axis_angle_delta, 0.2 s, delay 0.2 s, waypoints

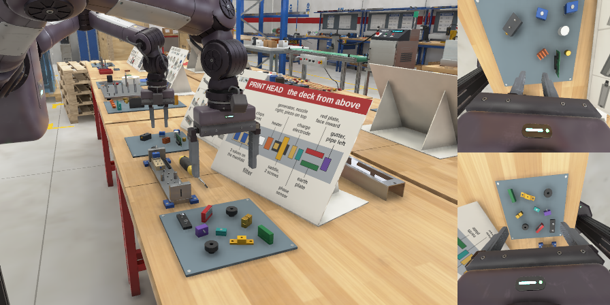R 474 -364 1057, 0 0 -100, -100 0 0, 110. L 466 251 989, -1 0 -100, 98 -19 0, 34. Base. Camera 230 -995 1329, 35 87 -34, 93 -37 0

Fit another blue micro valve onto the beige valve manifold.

right position: 0.0 0.0 0.0; rotation: 0.91 -0.01 -0.41 0.9
left position: 2.8 9.7 -2.0; rotation: 0.01 -0.06 -1.00 6.1
base: 0.0 0.0 0.0
